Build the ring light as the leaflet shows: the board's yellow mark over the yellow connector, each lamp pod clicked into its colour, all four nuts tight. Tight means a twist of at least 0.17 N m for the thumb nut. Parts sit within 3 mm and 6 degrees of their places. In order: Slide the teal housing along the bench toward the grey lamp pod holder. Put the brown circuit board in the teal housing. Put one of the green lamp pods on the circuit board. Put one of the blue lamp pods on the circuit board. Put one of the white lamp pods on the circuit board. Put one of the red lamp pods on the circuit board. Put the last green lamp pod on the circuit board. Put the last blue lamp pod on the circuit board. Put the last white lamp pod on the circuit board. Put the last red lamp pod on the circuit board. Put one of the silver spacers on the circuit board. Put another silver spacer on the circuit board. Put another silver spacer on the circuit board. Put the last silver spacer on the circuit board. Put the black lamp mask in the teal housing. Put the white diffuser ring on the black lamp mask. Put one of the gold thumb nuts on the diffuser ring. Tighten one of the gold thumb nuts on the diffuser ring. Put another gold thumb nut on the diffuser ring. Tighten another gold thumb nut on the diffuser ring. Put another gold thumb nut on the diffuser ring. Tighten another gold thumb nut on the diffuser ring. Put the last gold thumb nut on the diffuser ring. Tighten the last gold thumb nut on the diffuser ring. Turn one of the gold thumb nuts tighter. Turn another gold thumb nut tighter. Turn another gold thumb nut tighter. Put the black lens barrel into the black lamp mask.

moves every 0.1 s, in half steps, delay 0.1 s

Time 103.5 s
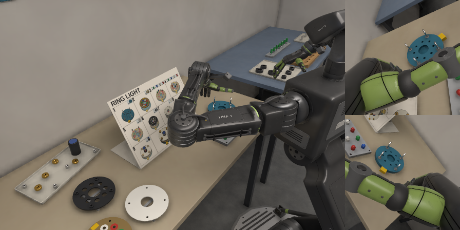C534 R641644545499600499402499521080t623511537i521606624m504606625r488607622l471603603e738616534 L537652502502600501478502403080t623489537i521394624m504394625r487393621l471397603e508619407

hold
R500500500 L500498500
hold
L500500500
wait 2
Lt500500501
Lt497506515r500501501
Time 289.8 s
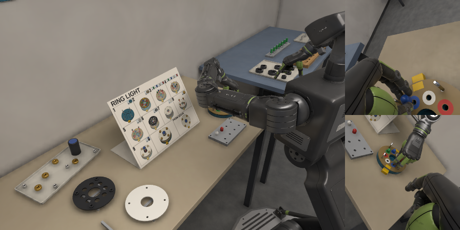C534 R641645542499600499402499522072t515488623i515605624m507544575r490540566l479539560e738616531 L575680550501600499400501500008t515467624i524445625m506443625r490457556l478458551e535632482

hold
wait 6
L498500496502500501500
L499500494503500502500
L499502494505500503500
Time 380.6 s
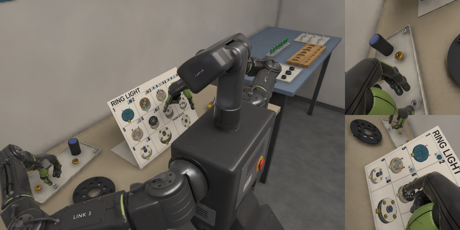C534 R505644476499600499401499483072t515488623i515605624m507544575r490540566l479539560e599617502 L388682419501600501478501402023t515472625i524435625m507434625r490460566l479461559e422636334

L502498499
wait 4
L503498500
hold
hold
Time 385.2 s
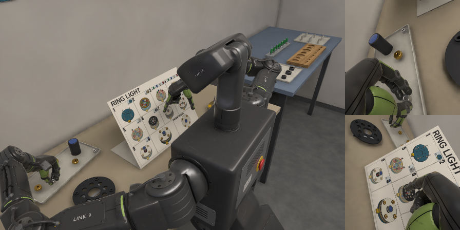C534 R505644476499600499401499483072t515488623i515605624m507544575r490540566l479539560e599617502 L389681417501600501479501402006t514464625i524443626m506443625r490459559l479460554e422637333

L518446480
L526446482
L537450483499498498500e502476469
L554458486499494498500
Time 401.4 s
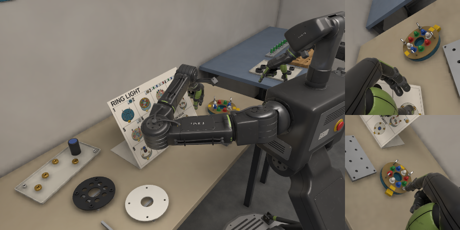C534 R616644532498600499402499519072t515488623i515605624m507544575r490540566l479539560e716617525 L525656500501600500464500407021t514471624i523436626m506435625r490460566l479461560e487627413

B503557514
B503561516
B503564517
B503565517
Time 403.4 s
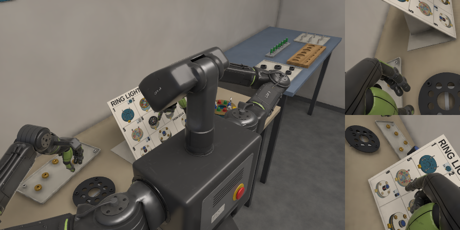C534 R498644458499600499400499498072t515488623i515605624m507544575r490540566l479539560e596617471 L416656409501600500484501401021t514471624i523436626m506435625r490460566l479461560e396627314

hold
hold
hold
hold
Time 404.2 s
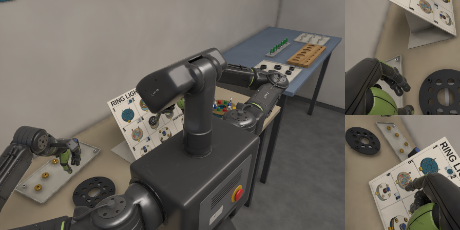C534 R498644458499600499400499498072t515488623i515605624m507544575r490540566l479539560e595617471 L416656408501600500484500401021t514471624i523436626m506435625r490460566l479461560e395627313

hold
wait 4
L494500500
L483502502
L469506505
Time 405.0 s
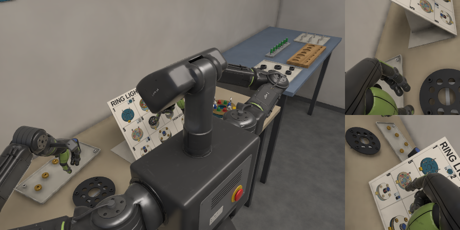C534 R498644458499600499400499498072t515488623i515605624m507544575r490540566l479539560e595617471 L415656408501600500484500401021t514471624i523436626m506435625r490460566l479461560e395627313

L455510507500502500500
L439512508
L428512508
L423516509501502501500
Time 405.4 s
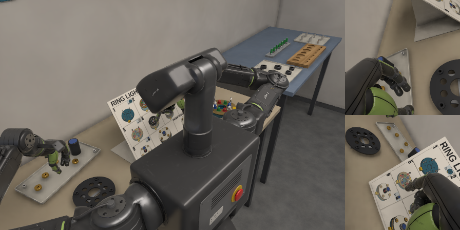C534 R498644458499600499400499498072t515488623i515605624m507544575r490540566l479539560e595617471 L404659410501600500483500401021t514471624i523436626m506435625r490460566l479461560e395628314

L422520511
L422522511500502500500
L421520509500502500500
L422518511501502501500
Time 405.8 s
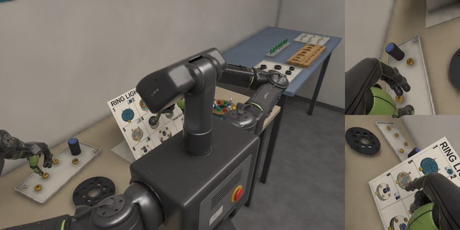C534 R498644458499600499400499498072t515488623i515605624m507544575r490540566l479539560e595617471 L386664413501600500481500402021t514471624i523436626m506435625r490460566l479461560e395630318

L425518511500502503500
L428518511
L430516511501502501500e499496545
L446518510
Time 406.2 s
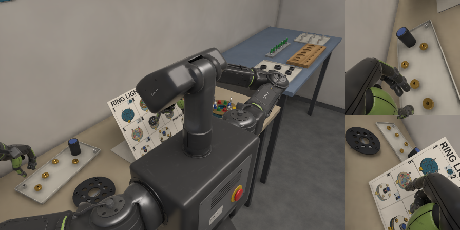C534 R498644458499600499400499498072t515488623i515605624m507544575r490540566l479539560e595617471 L369668416501600500480500402021t514471624i523436626m506435625r490460566l479461560e394632326

L460522507
L473530506
L481534507
L487536507
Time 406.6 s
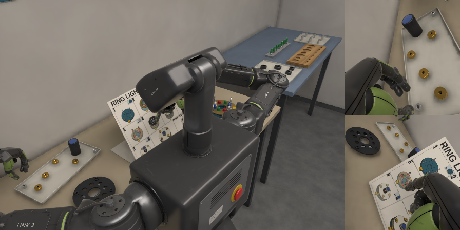C534 R498644458499600499400499498072t515488623i515605624m507544575r490540566l479539560e595617471 L361674418501600500479501402021t514471624i523436626m506435625r490460566l479461560e395632334

L487534507
L491524505
L494514503
L499506501
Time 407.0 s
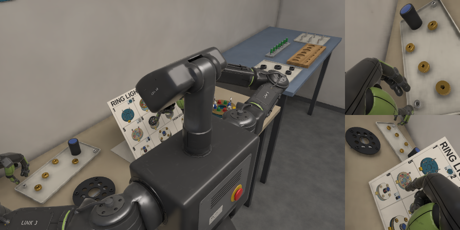C534 R498644458499600499400499498072t515488623i515605624m507544575r490540566l479539560e595617471 L358681420501600500479501402021t514471624i523436626m506435625r490460566l479461560e396635338

hold
hold
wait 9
L503502497500502500500
L504506496500506500500
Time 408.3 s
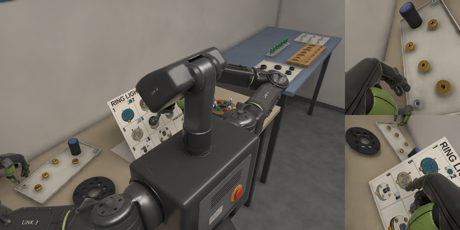C534 R498644458499600499400499498072t515488623i515605624m507544575r490540566l479539560e595617471 L358682420501600501480501402021t514471624i523436626m506435625r490460566l479461560e396635339

L506512494500510500500
L504516493500510500500
L503518494500508500500
L503516497500506500500
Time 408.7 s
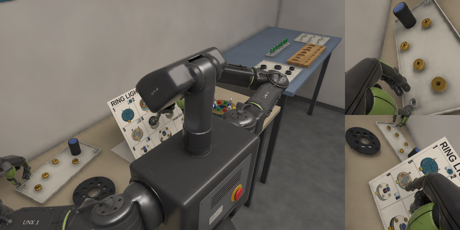C534 R498644458499600499400499498072t515488623i515605624m507544575r490540566l479539560e595617471 L359685419501600500474500404021t514471624i523436626m506435625r490460566l479461560e396637340

L503514497
L503512497
L501510499
L501508499
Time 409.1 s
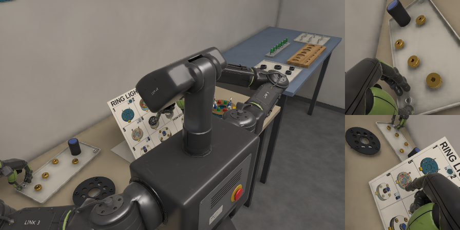C534 R498644458499600499400499498072t515488623i515605624m507544575r490540566l479539560e595617471 L359688419501600500471500404021t514471624i523436626m506435625r490460566l479461560e397638341

L501504499
hold
Lt501500500
hold
Lt501495500i500506500m500505500
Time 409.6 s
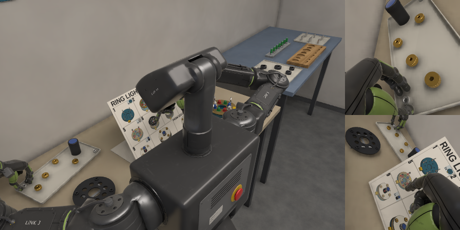C534 R498644458499600499400499498072t515488623i515605624m507544575r490540566l479539560e595617471 L359690419501600500471500404021t515471624i523436626m506435625r490460566l479461560e397639341

hold
Lt500496500i500507500m500505500
Lt499496500i500507500m500505500
Lt499496500i500507500m500505500
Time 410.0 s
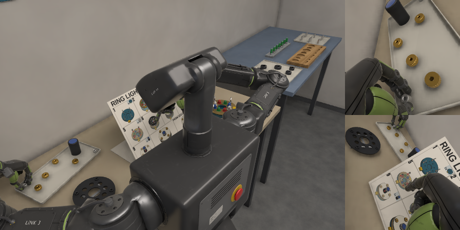C534 R498644458499600499400499498072t515488623i515605624m507544575r490540566l479539560e595617471 L359690419501600500471501404011t516466624i524441626m506440625r490460566l479461560e397639341

Lt499500500i500508499m500506500
Lt501497499i499504498m500502499
Lt501491497i499504498m500502498r500500497l500500498
Lt502490497i499502499l501500497
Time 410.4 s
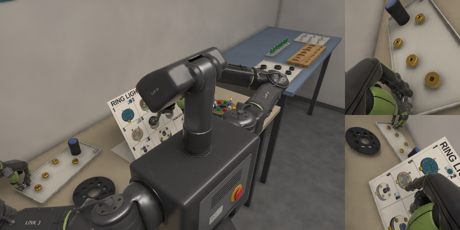C534 R498644458499600499400499498072t515488623i515605624m507544575r490540566l479539560e595617471 L359690419501600500471500404007t514467625i524446626m506444626r490460566l479461560e397639341

Lt502490498i499504499m500503499r500500497
Lt502491498r500500497l501499497
Lt502492498m500504498r500500497
hold
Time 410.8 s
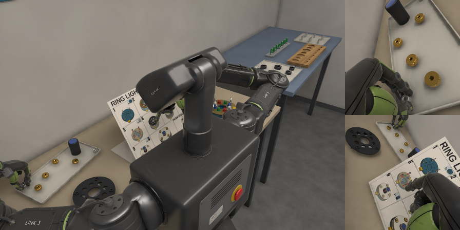C534 R498644458499600499400499498072t515488623i515605624m507544575r490540566l479539560e595617471 L359690419501600500471500404006t515465625i524446626m507443626r490460562l479460556e397639341

Lr500500497l500500498
hold
L501498499
L501492499m499503499r500499499l500499499
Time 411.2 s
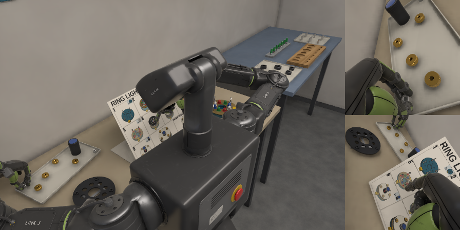C534 R498644458499600499400499498072t515488623i515605624m507544575r490540566l479539560e595617471 L359690419501600500471500404006t515466625i524446626m507443625r490460559l479460553e397639341

L501484499
L501478499
L501474499r500499499
L503470494
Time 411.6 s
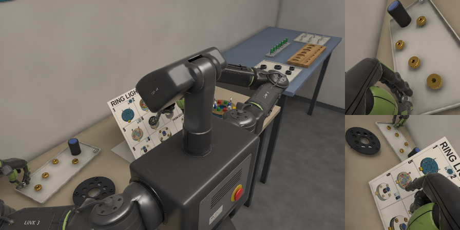C534 R498644458499600499400499498072t515488623i515605624m507544575r490540566l479539560e595617471 L359687419501600500471500404006t515465624i524445626m506443625r490459558l479459553e397638341

L504466490
L512458483t501493498e491480473
L518448478t501494498i499504498m500502499r500500501
L523442478l500500501
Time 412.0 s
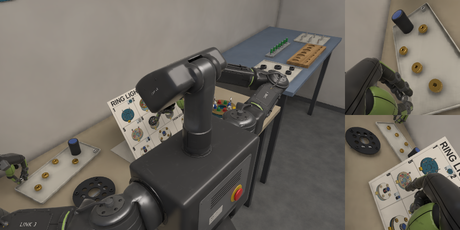C534 R498645458499600499400499498072t515488623i515605624m507544575r490540566l479539560e595617471 L361679417500600500471500404006t515465624i524445626m506443625r490458558l479459553e396635337

L529444481t501493498
L541450483500498500500i499504499
L556456486500496500500
L573468486499496499500t502493498m500503499
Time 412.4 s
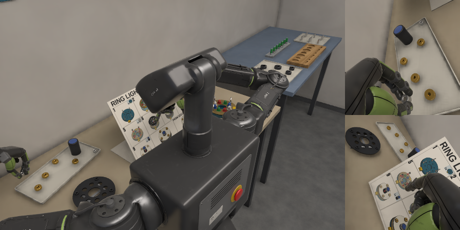C534 R498644458499600499400499498072t515488623i515605624m507544575r490540566l479539560e595617471 L368667413500600500472500404006t515465624i524445626m506443625r490458559l478459553e394631328

L582478488499494499500t502492498i499505498
L587484490501494499500m500504499l500500499
L587484490501494499500r499500499
L587482490499494499500e502488470
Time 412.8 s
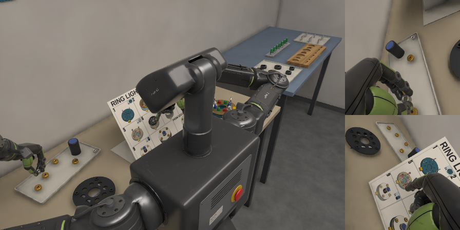C534 R498644458499600499400499498072t515488623i515605624m507544575r490540566l479539560e595617471 L386663411500600500476500403006t515465624i525445626m506443626r490458559l478459553e395631318

L587478490499494499500
L584478489500494500500
L579478491501494499500
L568482490
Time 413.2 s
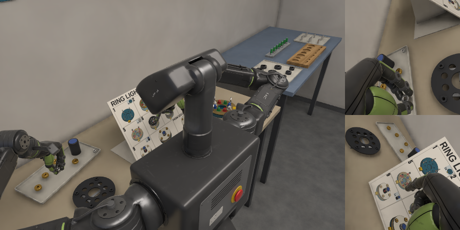C534 R498644458499600499400499498072t515488623i515605624m507544575r490540566l479539560e595617471 L405659408500600500481500402006t515465624i525445626m506443626r489458558l478459553e395628313

L557486490500496500500
L538490494
L521494496
L510498499500500497500
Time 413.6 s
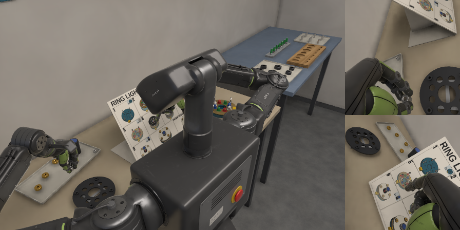C534 R498644458499600499400499498072t515488623i515605624m507544575r490540566l479539560e595617471 L415656407500600500484500401006t515465624i525445626m506443626r489458558l478459553e395627312

hold
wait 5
L501498499
hold
hold
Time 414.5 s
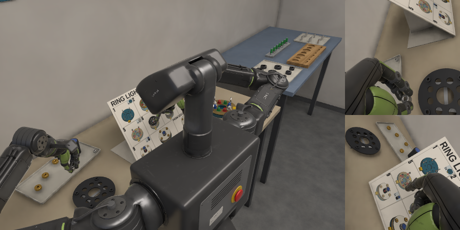C534 R498644458499600499400499498072t515488623i515605624m507544575r490540566l479539560e595617471 L416656407501600500484500401006t515465624i525445626m506443626r489458558l478459553e395627312

hold
B500496499
B499490497
L504498502 B499483496
B499477494
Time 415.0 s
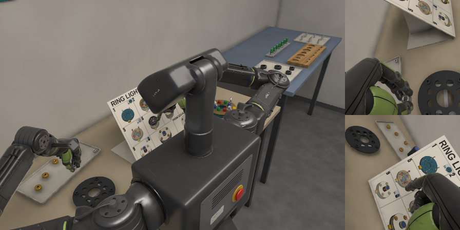C534 R500644459499600499400499498072t515488623i515605624m507544575r490540566l479539560e597617472 L418656409501600501483501401006t515465624i525445626m506443626r489458558l478459553e396627314

B498470493
L504498501 B497465491
B497459490
B497454488
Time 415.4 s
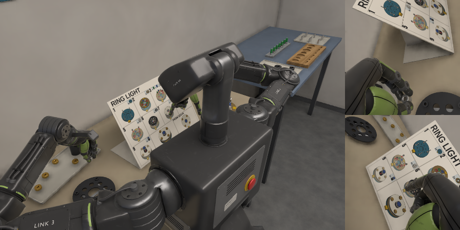C534 R513644470499600499400499501072t515488623i515605624m507544575r490540566l479539560e609617478 L430656421501600500481500402006t515465624i525445626m506443626r489458558l478459553e405627325

B497450487
B496446486
B496442485
B495440485
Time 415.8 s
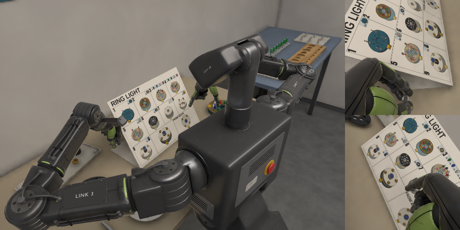C534 R535644485499600499400499505072t515488623i515605624m507544575r490540566l479539560e629617489 L449656440501600500477500403006t515465624i525445626m506443626r489458558l478459553e420627344

B495438484
B495436483
B495434483
B495434484
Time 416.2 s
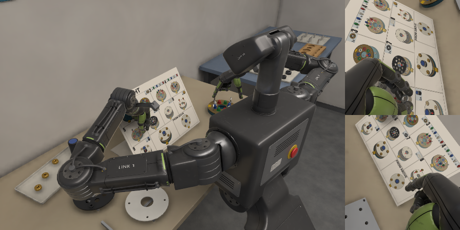C534 R562644502499600499400499510072t515488623i515605624m507544575r490540566l479539560e656617502 L475656462501600500472500404006t515465624i525445626m506443626r489458558l478459553e440627367

B495435484
B495436483
B496438484
B496440485
